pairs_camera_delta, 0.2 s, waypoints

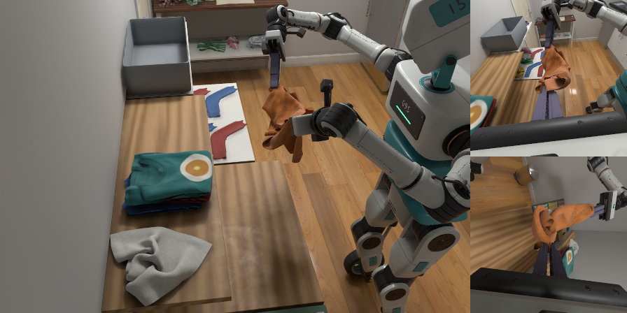R 127 -230 1401, -6 96 -27, -26 -27 -93, 6. L 174 -87 1193, -20 -3 98, 97 -17 19, 3. Base. Camera 2006, 0 -75 -66

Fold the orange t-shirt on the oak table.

R: position x=+4 y=+28 z=+4 rotation rx=-0.2 ry=+0.3 rz=+0.0 grip=+1 | L: position x=-2 y=-16 z=-30 rotation rx=-4.0 ry=+1.8 rz=+0.9 grip=-2 | base forward=+1 left=+0 turn_left=+0.0
